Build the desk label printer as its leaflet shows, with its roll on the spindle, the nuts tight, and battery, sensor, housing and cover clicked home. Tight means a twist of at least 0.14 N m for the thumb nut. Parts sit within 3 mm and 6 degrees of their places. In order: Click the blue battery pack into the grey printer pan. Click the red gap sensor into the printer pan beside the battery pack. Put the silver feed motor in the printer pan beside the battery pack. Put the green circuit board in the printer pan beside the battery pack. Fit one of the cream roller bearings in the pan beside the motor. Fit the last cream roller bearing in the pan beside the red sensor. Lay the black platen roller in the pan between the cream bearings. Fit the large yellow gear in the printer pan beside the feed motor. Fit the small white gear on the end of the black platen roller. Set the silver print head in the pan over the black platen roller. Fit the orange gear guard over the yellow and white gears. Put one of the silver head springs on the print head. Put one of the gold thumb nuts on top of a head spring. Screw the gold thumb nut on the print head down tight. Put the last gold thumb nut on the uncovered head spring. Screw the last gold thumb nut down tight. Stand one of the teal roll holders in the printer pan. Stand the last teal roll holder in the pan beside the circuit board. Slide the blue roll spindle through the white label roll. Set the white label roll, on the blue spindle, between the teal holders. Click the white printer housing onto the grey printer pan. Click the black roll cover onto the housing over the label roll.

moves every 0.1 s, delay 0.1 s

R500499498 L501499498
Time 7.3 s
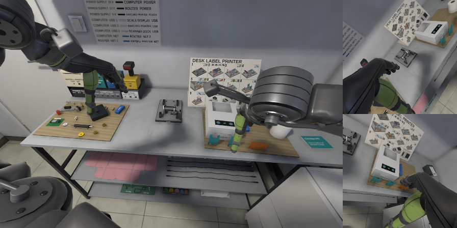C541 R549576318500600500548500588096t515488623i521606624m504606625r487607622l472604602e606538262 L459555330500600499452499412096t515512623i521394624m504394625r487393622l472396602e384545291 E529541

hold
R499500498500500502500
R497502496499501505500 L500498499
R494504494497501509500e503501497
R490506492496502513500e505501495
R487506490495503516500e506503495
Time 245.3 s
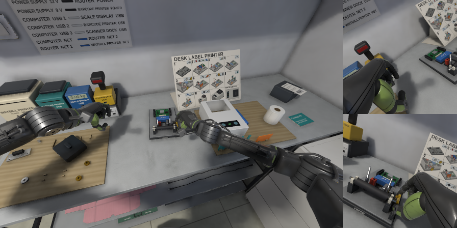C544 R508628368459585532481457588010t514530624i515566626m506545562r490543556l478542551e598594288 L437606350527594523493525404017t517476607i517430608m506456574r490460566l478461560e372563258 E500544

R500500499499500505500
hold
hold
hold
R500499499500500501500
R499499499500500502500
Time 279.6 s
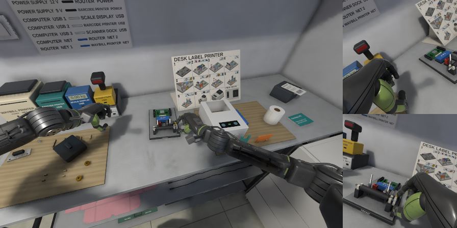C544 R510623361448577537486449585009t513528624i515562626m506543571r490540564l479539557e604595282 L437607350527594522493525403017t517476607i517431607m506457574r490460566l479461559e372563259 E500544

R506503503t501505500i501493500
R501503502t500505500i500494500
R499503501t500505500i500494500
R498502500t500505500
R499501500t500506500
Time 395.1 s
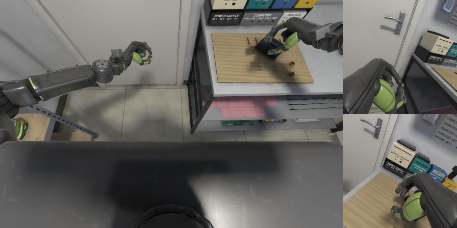C569 R589593353473593524492473596029t515525625i523569625m506569625r490540566l478539559e635546249 L481619364584551518509519402000t516466606i519446609m507456567r490458560l479459554e389577286 E500569

L512469489496508498500
L512470489495507498500t501498499i501504497r500500501l500501501
L513470488495507497500e500468510
L513470488496508497500e502467510
L513470489496508498500
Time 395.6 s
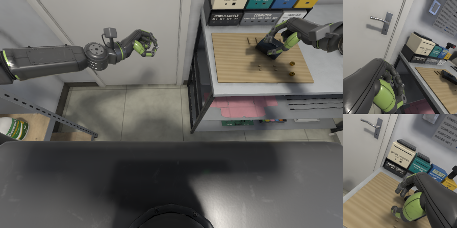C569 R589593353473593523492473596029t515525625i523569625m506569625r490540566l478539559e635546249 L488604359588548503498511401000t517466607i519446608m506456568r490458560l478460555e387558293 E500569

L512470489496508498500
L512470488496508497500
L512472489496507498500
L511475490496506498500
L509479491497505498500
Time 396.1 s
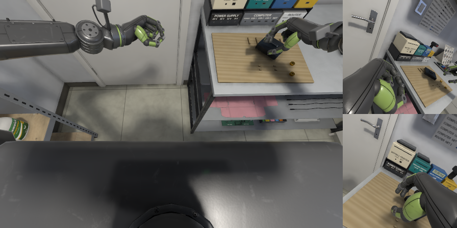C569 R589593353473593524492473596029t515525625i523569625m506569625r490540566l478539559e635546249 L496587352589544486483503401000t517466607i519446608m506456568r490458560l478460555e389545296 E500569

L506483493498504498500
L504486494498503499500
L503490496499502499500
L502494497
L500497499500501500500
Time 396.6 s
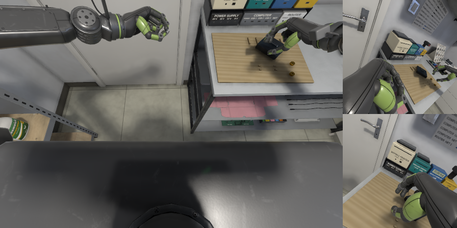C569 R589593353473593524492473596029t515525625i523569625m506569625r490540566l478539559e635546249 L499580349589541479478499403000t517466607i519446608m506456568r490458560l478460555e390539296 E500569

hold
L499499499
hold
Li500503499
hold
L498498498
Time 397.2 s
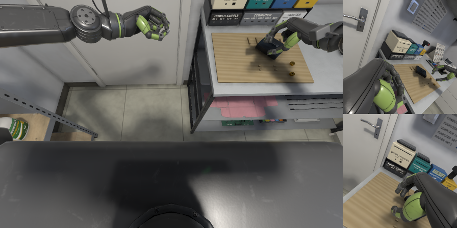C569 R589593353473593524492473596029t515525625i523569625m506569625r490540566l478539559e635546249 L499579349589541479477499403000t517466607i519446608m506456568r490458560l478460555e390539297 E500569

hold
hold
hold
B500499500
B500496500
L499499499 B501492500
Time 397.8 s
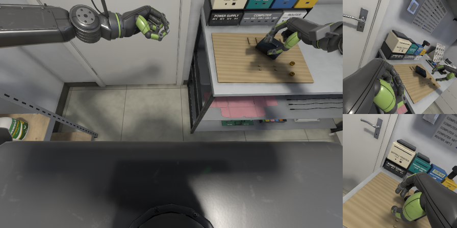C569 R589593353473593524492473596029t515525625i523569625m506569625r490540566l478539559e635546249 L499579348589541479477499403000t517466607i519446608m507456568r490458560l478460555e390539296 E500569

B501488501
B501483501
B502479500
B502475500
B502471500
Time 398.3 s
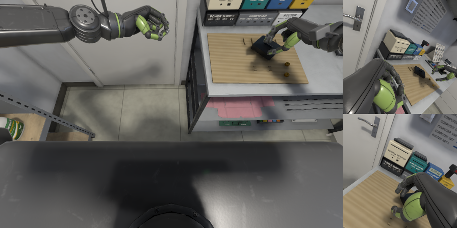C569 R589593353473593524492473596029t515525625i523569625m506569625r490540566l478539559e635546249 L499579349589541479477499403000t517466607i519446608m507456568r490458560l478460555e390539296 E500569

B503467500
B503463500
B503459501
B504456501
B504453500
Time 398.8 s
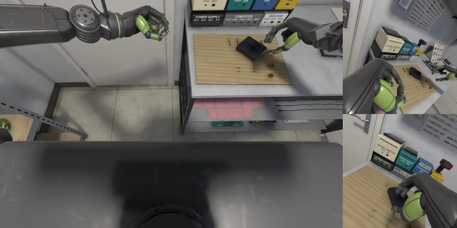C569 R589593353473593524492473596029t515525625i523569625m506569625r490540566l478539559e638546249 L499579349589541479477499403000t517466607i519446608m507456568r490458560l478460555e392539296 E500569

B504450500
B504447501
B505445501
B505442500
L500499499 B505440500
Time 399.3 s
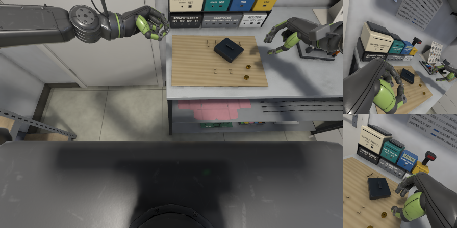C569 R589593353473593524492473596029t515525625i523569625m506569625r490540566l478539559e635546249 L499579349589541479477499403000t517466607i519446608m507456568r490458560l478460555e390539296 E500569

B505439501
B505438501
B505436501
B505435500
B505434500
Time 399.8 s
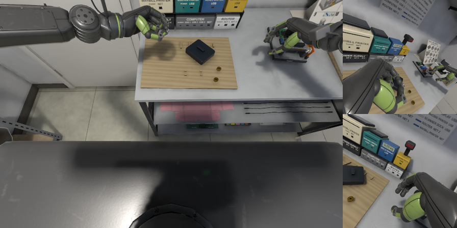C569 R589593353473593524492473596029t515525625i523569625m506569625r490540566l478539559e635546249 L499579348589541479477499403000t517466607i519446608m507456568r490458560l478460555e390539296 E500569

B505434501
B506434501
B506434501
B505435501
B505436501
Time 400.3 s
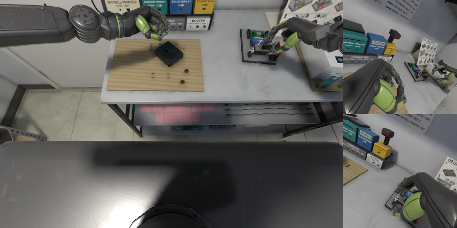C569 R589593353473593524492473596029t515525625i523569625m506569625r490540566l478539559e638546249 L499579348589541479477499403000t517466607i519446608m507456568r490458560l478460555e393539297 E500569

B505437500
B505439500
B505441500
B505442501
B505444501
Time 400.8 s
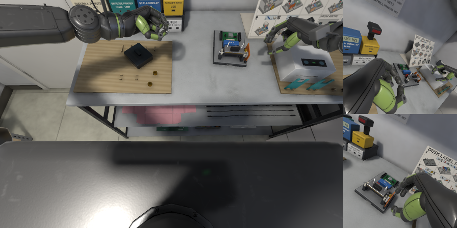C569 R588593353473593524492473596029t515525625i523569625m506569625r490540566l478539559e634546249 L499579348589541479477499403000t517466607i519446608m507456568r490458560l478460555e389539296 E500569

B504447501
B504450500
B504453500
B503456500
B503459501
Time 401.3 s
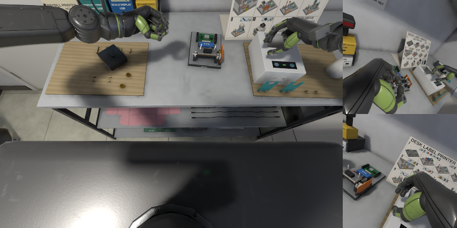C569 R588593353473593524492473596029t515525625i523569625m506569625r490540566l478539559e637546249 L499579348589541479477499403000t517466607i519446608m507456568r490458560l478460555e391539296 E500569

B503463501
B503467500
B502471500
B502475500
B502479500
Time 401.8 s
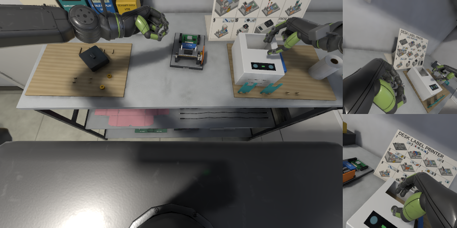C569 R588593353473593524492473596029t515525625i523569625m506569625r490540566l478539559e634546249 L498579348589541479477499403000t517466607i519446608m507456568r490458560l478460555e389539296 E500569

B502483500
B501487501
B500491500
hold
hold
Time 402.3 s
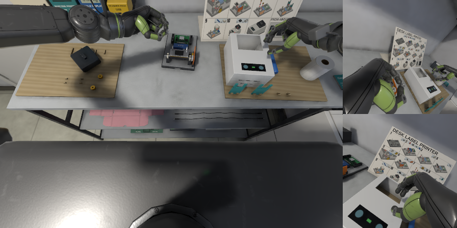C569 R588593353473593523492473596029t515525625i523569625m506569625r490540566l478539559e634546249 L498579348589541479477499403000t517466607i519446608m507456568r490458560l478460555e389539296 E500569

hold
hold
hold
hold
hold
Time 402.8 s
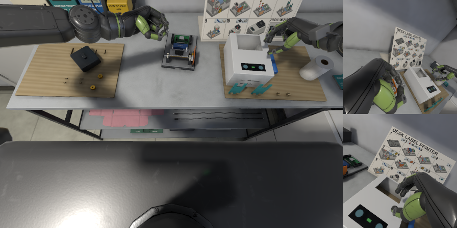C569 R589593353473593524492473596029t515525625i523569625m506569625r490540566l478539559e635546249 L499579348589541479477499403000t517466607i519446608m507456568r490458560l478460555e390539296 E500569

hold
hold
E499496
E499476
E500447
E500421
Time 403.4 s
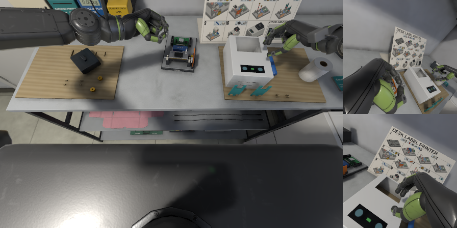C567 R588593353473593523492473596029t515525625i523569625m506569625r490540566l478539559e635547249 L499580348589541479477499403000t517466607i519446608m507456568r490458560l478460555e389539295 E500567

E500412
E500427
E500455
hold
hold
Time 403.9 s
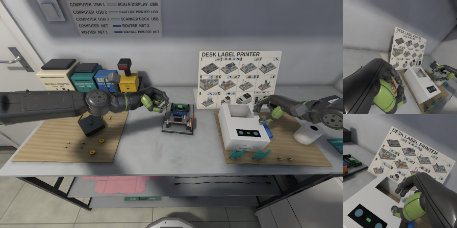C546 R588600347473593524492473596029t515525625i523569625m506569625r490540566l478539559e635553243 L499586342589541479477499403000t517466607i519446608m507456568r490458560l478460555e389546290 E500546

hold
hold
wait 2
R496497498 L499501501499500499500
R491494497 L499504504499500498500
R484492496 L500509508498500496500
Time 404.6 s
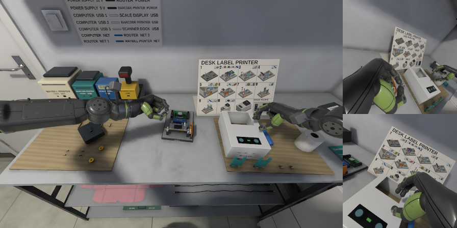C544 R588600347473593524492473596029t515525625i523569625m506569625r490540566l478539559e635554242 L499587342589540478477499403000t517466607i519446608m507456568r490458560l478460555e389547289 E500543

R477492495 L501512512496500495500
R469493493 L501516516495500494500e506543503
R464495492 L501519518495499492500e508553500
R462498491 L500523520494499492500e513554499
R462501491500501500500 L500522520494500491500e518550499
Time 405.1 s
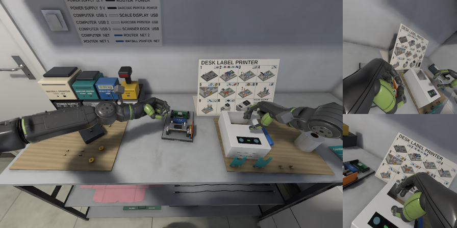C544 R577598344473593523492473596029t515525625i523569625m506569625r490540566l478539559e634553246 L500593349592531476476494403000t517466607i519446609m507456568r490458560l478460555e392567291 E500543

R467504492 L501521519494499492500e520544499
R474505493 L502520517495499493500e521538499
R483505494 L503519513496499495500e520531499
R489504496 L503518510498499496500e518523500
L504516507499500498500e515515501
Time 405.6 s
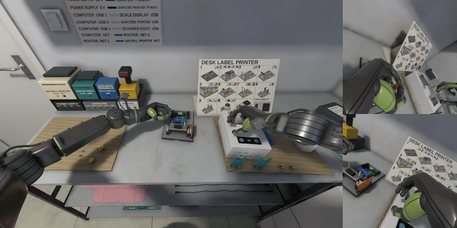C544 R559600340473593523492474596029t515525625i523569625m506569625r490540566l478539559e633553255 L501606360595515474476487404000t517466607i519446609m507456568r490458560l478460555e402589290 E500543

R498500499 L504513504
L503510503
L501509502500499500500
L501506500
L501503500
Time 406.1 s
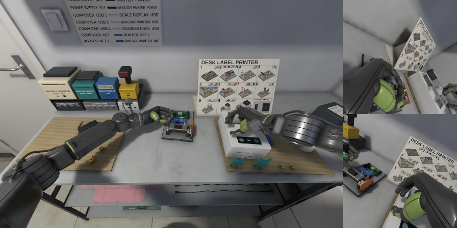C544 R558601340473593523492474596029t515525625i523569625m506569625r490540566l478539559e632553256 L503613363596513474476486404000t517466607i519446609m507456568r490458560l478460555e408595290 E500543

hold
hold
hold
L499500499
L498500499501500500500
L499501499502501499500
